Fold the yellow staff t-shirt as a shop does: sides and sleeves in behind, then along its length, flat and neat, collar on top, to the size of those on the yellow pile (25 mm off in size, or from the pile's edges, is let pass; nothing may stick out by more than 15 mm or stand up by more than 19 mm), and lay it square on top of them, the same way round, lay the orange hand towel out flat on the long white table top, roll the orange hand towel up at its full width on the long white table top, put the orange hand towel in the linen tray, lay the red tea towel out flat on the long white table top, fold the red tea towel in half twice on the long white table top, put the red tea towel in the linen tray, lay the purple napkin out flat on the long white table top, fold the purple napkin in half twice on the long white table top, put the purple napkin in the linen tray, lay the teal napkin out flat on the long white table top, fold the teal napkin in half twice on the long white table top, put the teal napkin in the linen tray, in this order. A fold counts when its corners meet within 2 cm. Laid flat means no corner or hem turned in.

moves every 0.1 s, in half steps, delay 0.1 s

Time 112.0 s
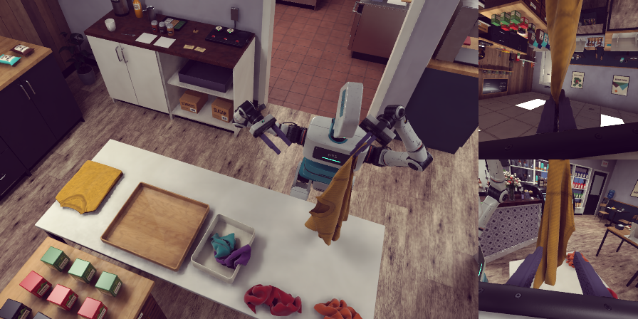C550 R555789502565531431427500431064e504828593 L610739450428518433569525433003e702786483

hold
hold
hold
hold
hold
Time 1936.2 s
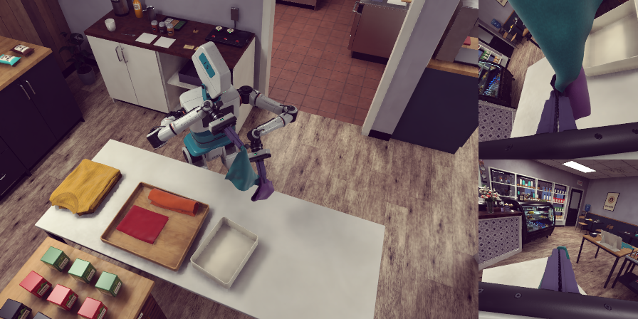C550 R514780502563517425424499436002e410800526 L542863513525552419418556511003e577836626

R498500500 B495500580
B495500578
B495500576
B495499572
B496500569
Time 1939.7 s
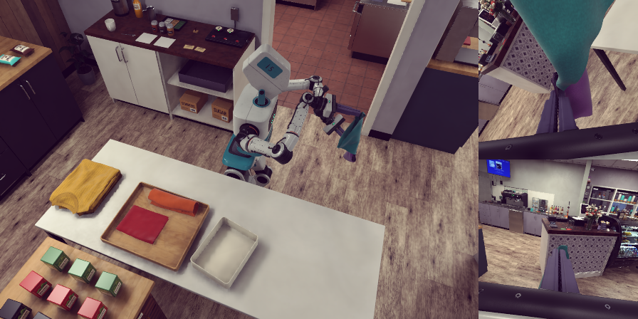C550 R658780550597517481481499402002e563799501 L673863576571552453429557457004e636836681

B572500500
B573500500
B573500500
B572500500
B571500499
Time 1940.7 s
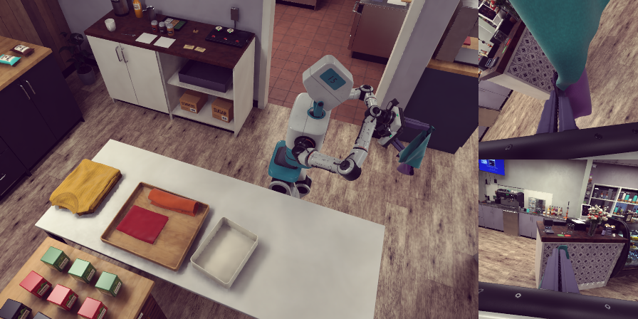C550 R732780526597517481481499402002e637799477 L747863552571552452429557457003e709836657

B556500500
B553500500
R498500500 B549500500
B545500500
B540500500
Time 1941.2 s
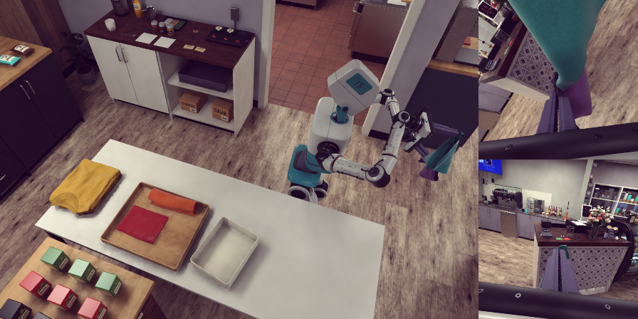C550 R761781516597517481481499402002e664800468 L776863543571552452429557457003e736836648

B535500500
B530500500
B525500500
B519500500
B514500500
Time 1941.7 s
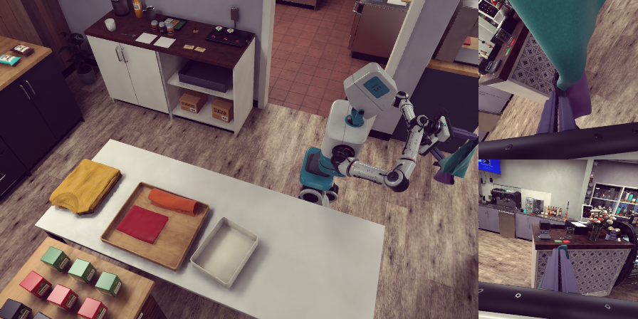C550 R777781511597517481481499402002e679800463 L792863537571552452429557457003e751836644

B508500500
hold
B500500496
B500500490
B501500484
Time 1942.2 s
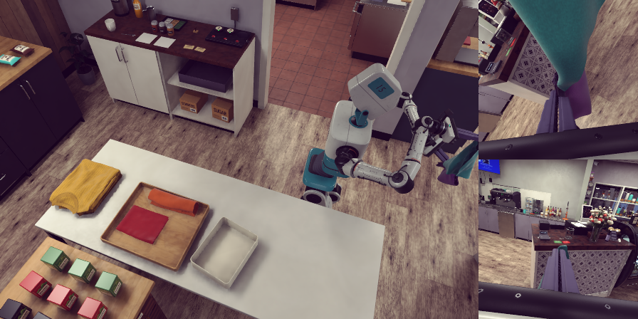C550 R779780509597517480480499402002e679800462 L794863536570552452429557458003e754836642

B501500477
R500500498 B500500471
L498498498 B500500465
B500500459
L500500498 B500500453
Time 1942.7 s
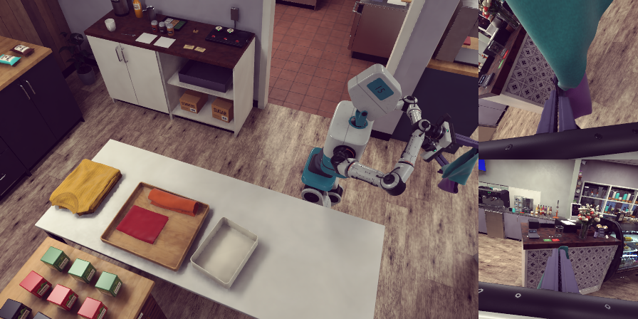C550 R771780495594517470470499405002e665800459 L788863520565552445425557466003e761836628

B500500448
B500500443
R498500498 B500500439
B500500435
B500500431
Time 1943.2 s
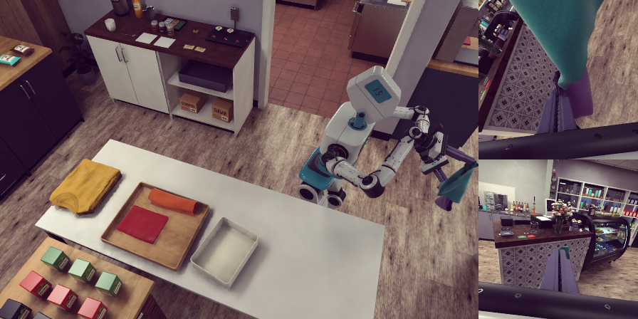C550 R750780470585517451450499413002e638800457 L773863490551552432419557483003e769836601

L498500500 B500500427
B500500424
B500500421
B500500419
B500500418
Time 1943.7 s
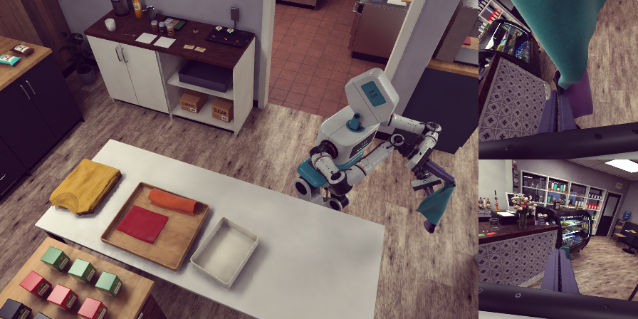C550 R714781445568517428427499431002e603800465 L742863458530552420418557507003e770836564

B500500417
L498498500 B500500417
B500500417
B500500417
L500500500 B500500418
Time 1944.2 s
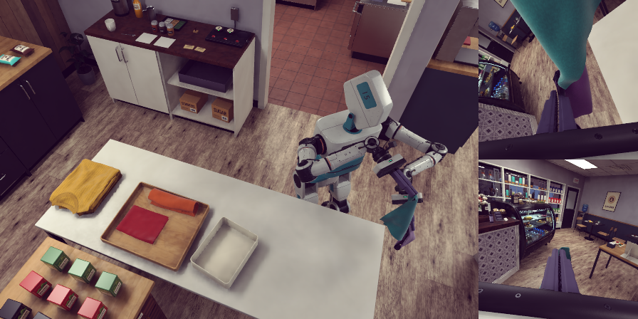C550 R668781430542517411409499458002e569800485 L699863433503552415424557532003e759836525

B500500419
B500500421
B500500424
B500500427
B500500430
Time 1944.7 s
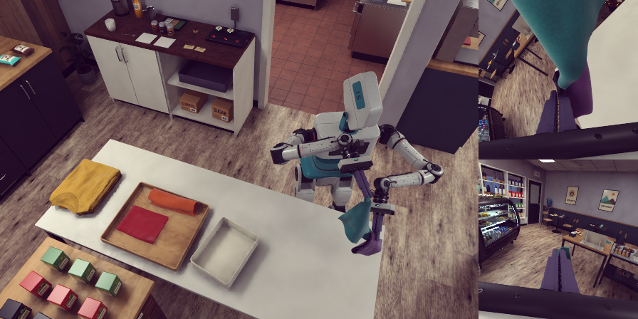C550 R623781430513517402401499487002e545800511 L653863424478552418437557553003e738836494

L502500500 B500500434
B500500439
B500500443
B500500448
B500500453
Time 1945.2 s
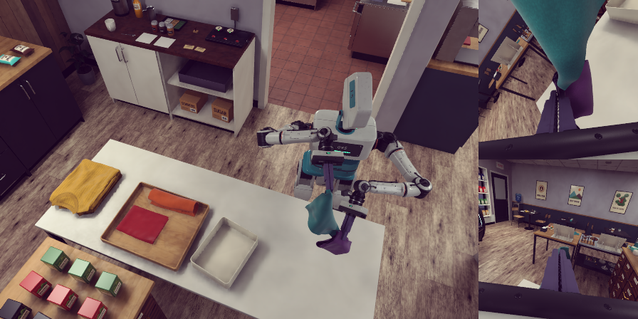C550 R588780440489517402401499511002e532800536 L616863427459552426452557567003e716836475

B500500459
R502500500 L502498500 B500500465
B500500471
L502500500 B500500476
L502500500 B500500483
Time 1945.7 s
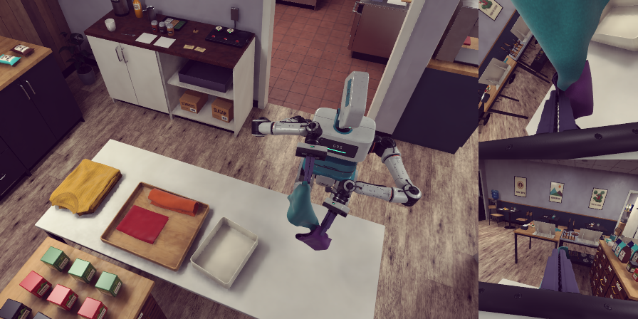C550 R570781449476517405403499525002e528800551 L595863433449552432462557573003e703836467

R502500498 B500500490
L502500498
hold
hold
hold
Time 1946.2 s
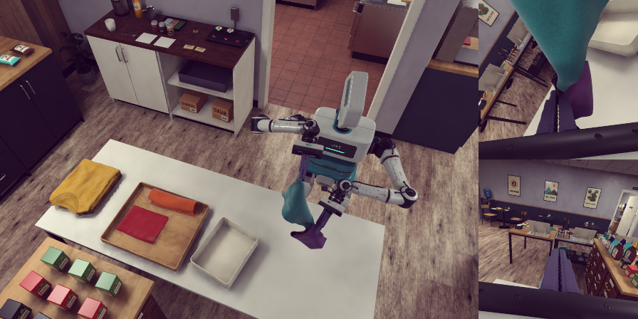C550 R567781451473517405404499527002e527800553 L592863434447552433463557574003e701836466

hold
hold
hold
hold
hold
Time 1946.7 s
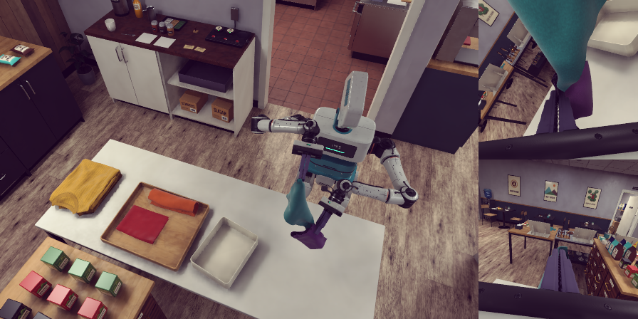C550 R567781451473517405404499527002e527800553 L592863434447552433463557574003e701836466

hold
hold
hold
hold
hold
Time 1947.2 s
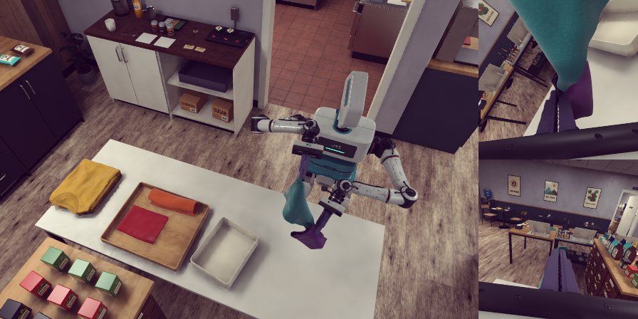C550 R567781451473517405404499527002e527800553 L592863434447552433463557574003e701836466

hold
hold
hold
hold
hold
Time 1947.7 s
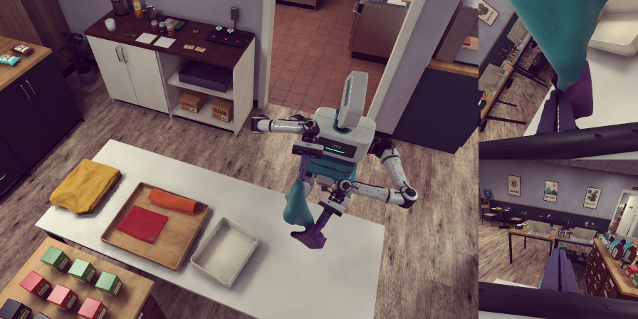C550 R567781451473517405404499527002e527800553 L592863434447552433463557574003e701836466

hold
hold
hold
hold
hold
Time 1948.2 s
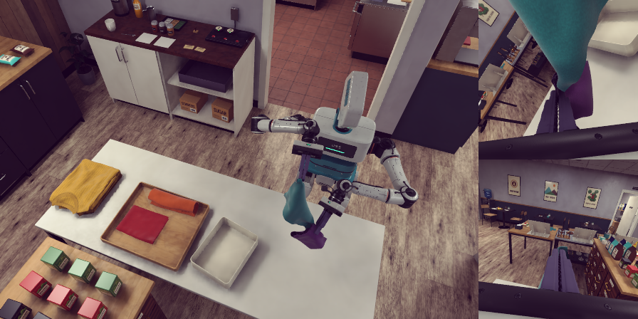C550 R567781451473517405404499527002e527800553 L592863434447552433463557574003e701836466

hold
hold
hold
hold
hold
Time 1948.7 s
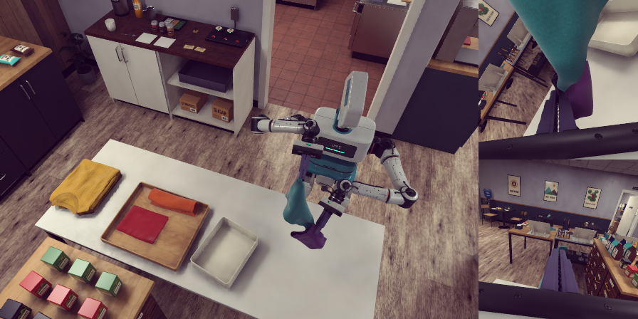C550 R567781451473517405404499527002e527800553 L592863434447552433463557574003e701836466

hold
hold
hold
hold
hold
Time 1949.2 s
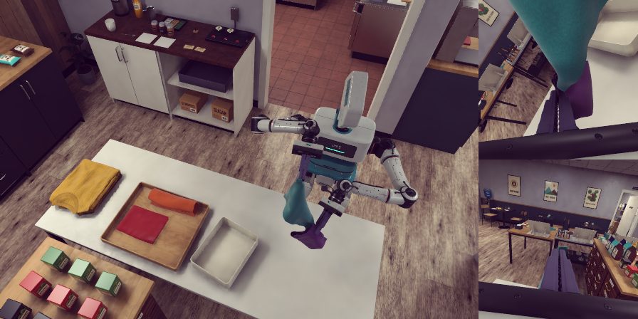C550 R567781451473517405404499527002e527800553 L592863434447552433463557574003e701836466

R522508474500498500500 L524506472498496502500
R541514445500494500500 L547512441498490506500
R553518431500494500500 L557516429498488508500
R551516433498492500500 L553514431496490506500
R549516437498492500500e537502459 L551512435496490506500
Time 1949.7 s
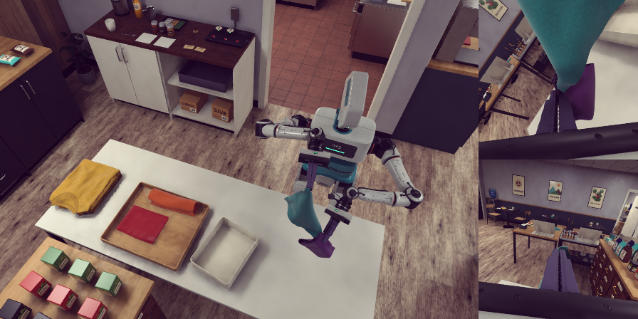C550 R577784438477517404403499523002e535801543 L603866420450549428455556570003e711840467

R547516437500492500500 L551512435496488506500
R549516437500492500500 L553514433496488506500e534510509
R549520437500494500500 L551516433496490506500e532508509
R543526445498494500500 L549522441498494504500e528510510
R539530451498492500500 L545528447e526510510
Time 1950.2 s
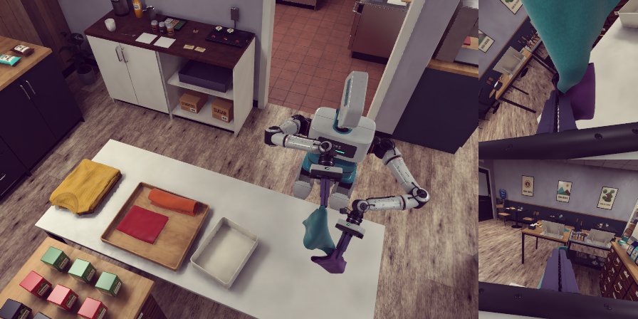C550 R589790421483518403401499517002e546802532 L616871402454544423446555564003e720843470

R535534455498492500500 L541530449e526508510
R535536455500492500500 L541532451e522508510
R537538455500492500500 L541530451e518508508
R537536457500492500500 L539528451e512508506
R535538455500494500500 L541532451e512508506
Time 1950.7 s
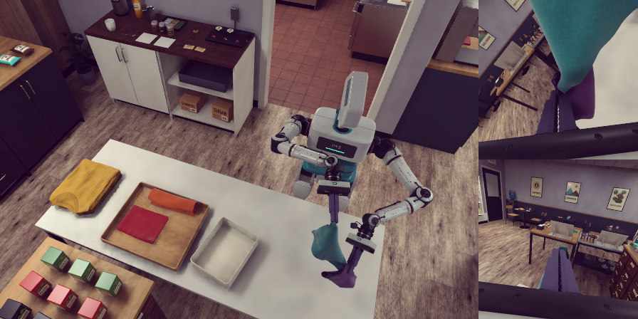C550 R599800408490518402400499510002e554808525 L627879388454544423446556564003e726845472

R531536461498494500500 L539530455e510506506
R520536490500496500500 L524534486498500496500e506510504
R502536520 L504534518498502490500
R495536534502502500500 L497536534498502488500
R495536532 L497536532498502488500
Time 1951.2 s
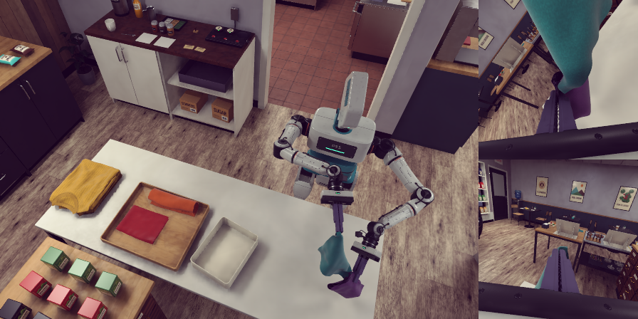C550 R603810407492518402400499508002e554813523 L632888387456546423450559563003e727848473

R497536530504504500500 L497536530498502488500
R495534530504504498500 L494532528498502490500
R495532532504504498500e482502508 L494530528498502490500
R495532530504502500500 L496530528498502490500
R497530530504502500500 L496530528498504490500
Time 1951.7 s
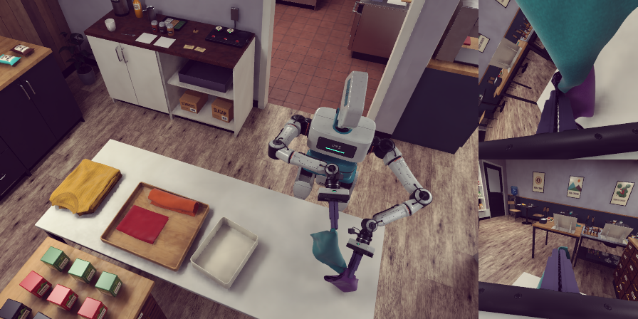C550 R602819416490520403401500510002e548815525 L632897394459548422458566563003e727851474

R495532530504504500500 L496530528498504488500
R497534530504504500500 L496532528498502488500
R496534528504504500500 L496534528498502488500
R494534528 L498534526498502486500
R495536530504502500500 L498534526498504486500
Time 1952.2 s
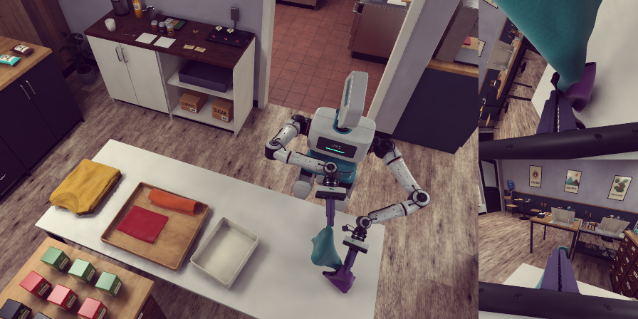C550 R601828424487523404401500513002e544819527 L631906402463551422468571562003e726855474

R495536530504504500500e490506504 L496534528498504488500
R496534528504504500500e492504504 L498532528498502488500
R496532528504504500500 L498530526498502486500
R496530528504504498500 L498530526498504486500
R496528528504504498500 L498528526498504488500e488502496
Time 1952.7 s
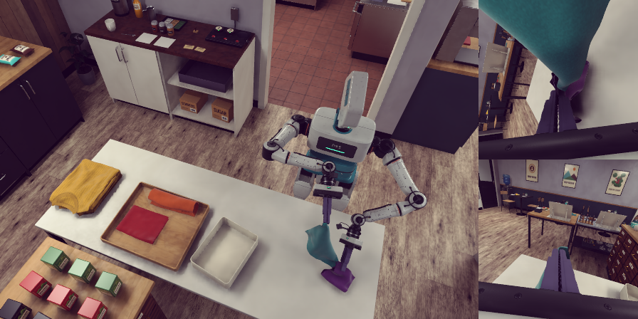C550 R600837432484527405401500516002e542822528 L630915410467553422479576561003e723858474

R496526528506504500500 L498526524498502488500e486502496
R496526528 L498526524498502486500
R498528528504502500500 L500528524498502486500
R498526524504502500500 L498522522500502488500
R496520520504502500500 L498516518500502492500
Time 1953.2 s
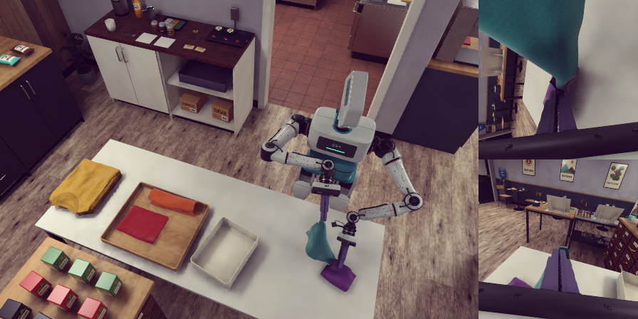C550 R599845440482531406402500519002e540824528 L630922416472556422490579560003e720860474

R498516520504502498500 L500514516498502492500
R498516520504502498500 L500516516498502492500
R498516518504502500500 L498514516500502492500
R496516516504502500500 L498512514500502492500
R498510512502502500500e500496502 L500508508
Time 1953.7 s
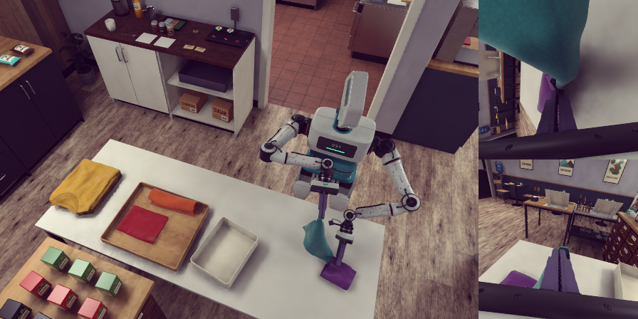C550 R598849445481534408402500520002e539826529 L630926420474557422497580559003e718861474

hold
hold
hold
hold
L500500500
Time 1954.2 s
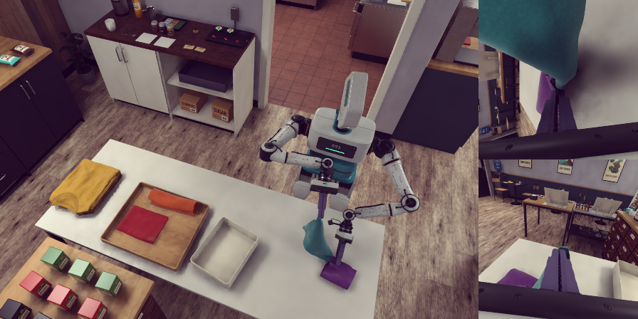C550 R598849446481534408402500521002e539825529 L630926421474557422497580559003e718862474

hold
hold
hold
hold
hold
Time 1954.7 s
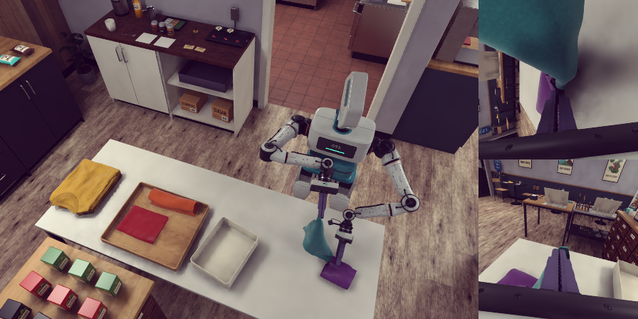C550 R598849446481534408402500521002e539825529 L630926421474557422497580559003e718862474

hold
hold
hold
hold
hold
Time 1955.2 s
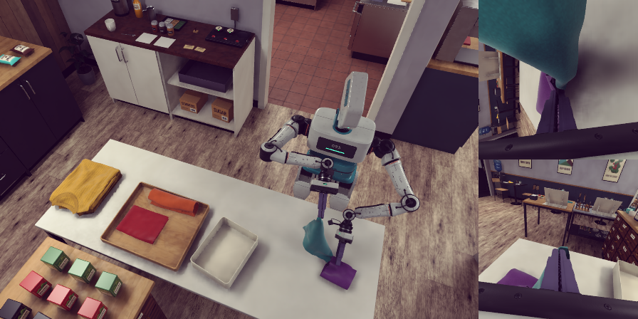C550 R598849446481534408402500521002e539825529 L630926421474557422497580559003e718862474

hold
R504476490498498500500 L502478494502498514500
R508454480494494500500 L504458488504494526500e532482505
R512446478494494502500 L506448484505492532500e536480507
R510448478494494502500 L504448484505492532500
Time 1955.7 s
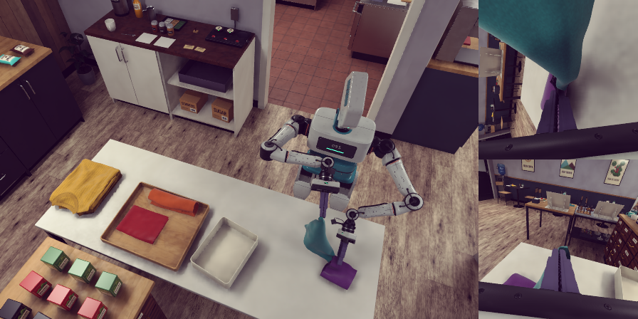C550 R600842442483531407402500518002e540822529 L631919419468554422482577561003e723859475

R512446478494494500500 L504450484507494532500
R512446476494494500500 L506448484507494530500
R518444474494492500500e508476500 L514444480504490524500
R524442474494490500500e512474500 L520442476502486520500
R528440474494490500500e516478496 L522442474500484518500
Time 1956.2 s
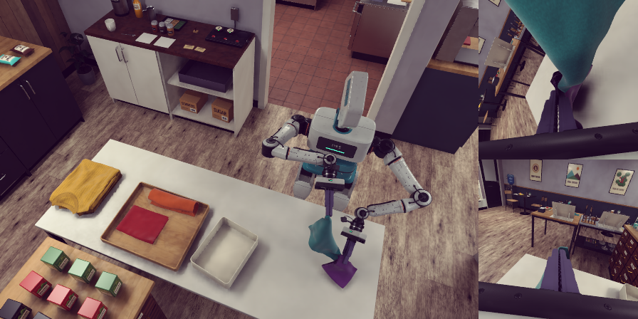C550 R604826435489527404401500511002e542816529 L633904413462549421458567562003e731855477

R530440472494490500500e520480494 L526444474500484516500
R529440470494490500500e520478494 L524442474500486516500
R528438472494490500500 L526444476502486514500
R526438472494490500500 L524442476502486514500
R532444471494490500500 L526446474500484514500
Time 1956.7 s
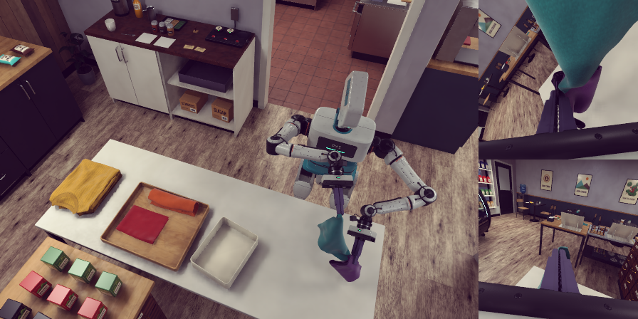C550 R612810427498522402400500502002e548810527 L640888406467545417441558556003e735851478

R545466467496488500500 L545464469500482510500
R563488463496484500500e536500481 L565484465500482504500
R571496461496480500500e538504481 L575494463500482500500
R571496461496480500500e540508481 L573494463498482500500
R569498463496482500500e542510479 L573494463498482500500e520486512
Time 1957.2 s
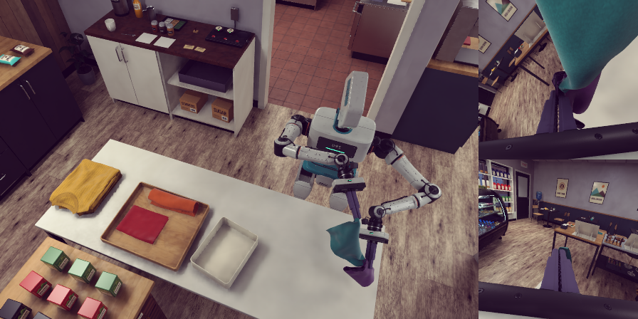C550 R628805417513519403401500487002e558810522 L656882397479544412429555544003e741848481

R569500463496482498500e544512481 L573496463500482500500
R563506467496484498500e540514483 L569500467500484500500
R558512473496486498500 L564508473500486500500
R556514475496486500500 L560510477500488500500
R554516475496488500500 L562512477500488500500
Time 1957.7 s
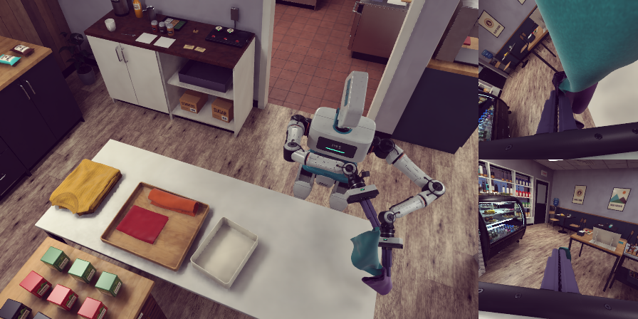C550 R646806408527516405404500473002e570814517 L675883388492544410424555534003e746846484

R554514475496488498500 L562510477500488500500
R552516479498488498500 L558514479500488500500
R532532487500492500500 L536530487
R510548496e500520496 L512546498
R500554500502500500500 L500556502e492514496
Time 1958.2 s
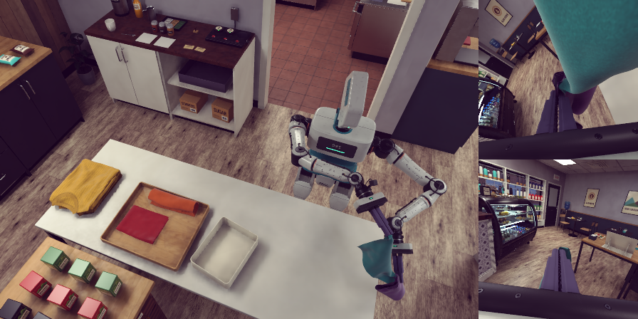C550 R656814403534514407406500465002e577819515 L686890384499544410421555528003e748848487

R498554502504500500500 L498556502
R500554502504500502500 L500554502
R500552500 L502552502
R500532500502500500500 L502530500
L500510502
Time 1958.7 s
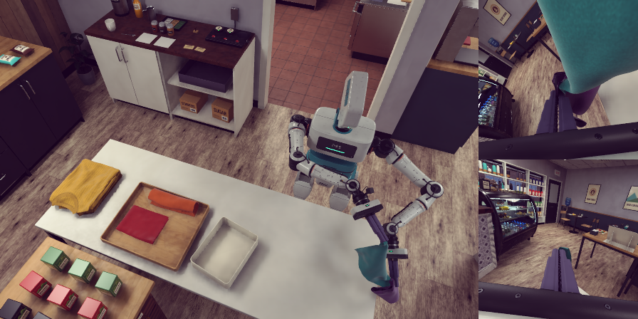C550 R656827404534517407406500466002e575826514 L686904384499544410421555528003e746852486

hold
hold
hold
hold
hold
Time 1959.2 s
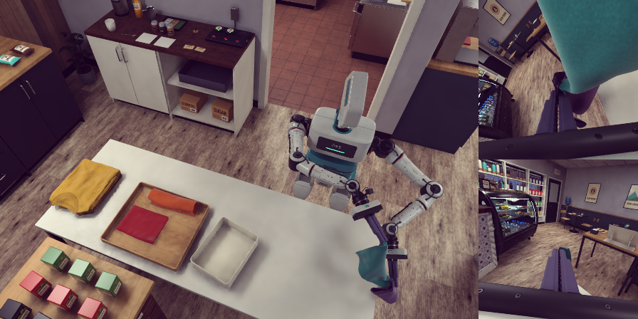C550 R656827404534517408406500466002e575825514 L686904384499544410422555528003e746852486

R500500500
hold
hold
hold
hold
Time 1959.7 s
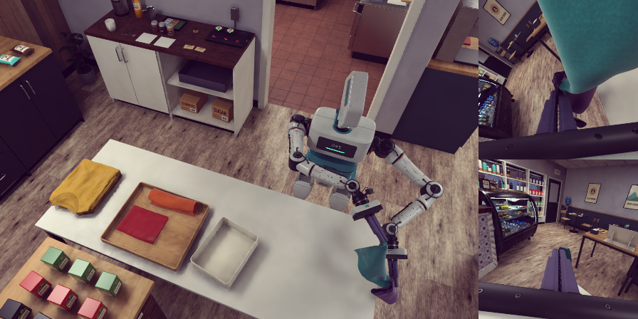C550 R656827404534517408406500465002e575825514 L686904384499544410422555528003e746852486

hold
hold
hold
hold
hold
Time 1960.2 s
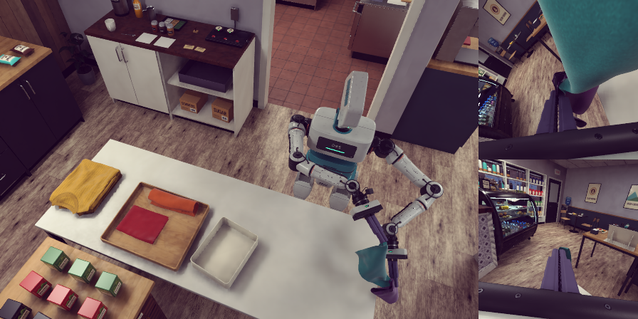C550 R656827404534517408406500465002e575825514 L686904384499544410422555528003e746852486

hold
hold
hold
hold
hold
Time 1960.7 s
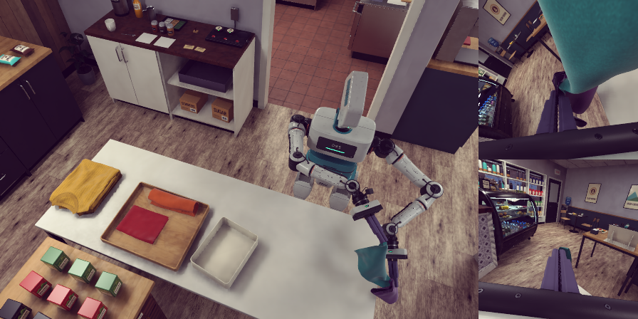C550 R656827404534517408406500465002e575825514 L686904384499544410422555528003e746852486

hold
hold
hold
hold
hold
